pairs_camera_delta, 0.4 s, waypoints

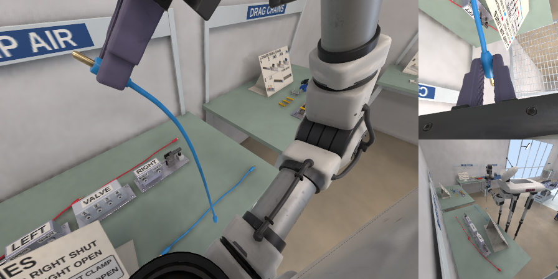R -82 -63 142, -61 65 45, 37 73 -57, 12. Base. Head -25 43. Camera 633, 0 -73 -68

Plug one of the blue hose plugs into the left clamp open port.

position x=+0 y=-18 z=+93 rotation rx=+14.8 ry=-4.6 rz=-7.1 grip=-12 | base forward=+0 left=+0 turn_left=+0.0
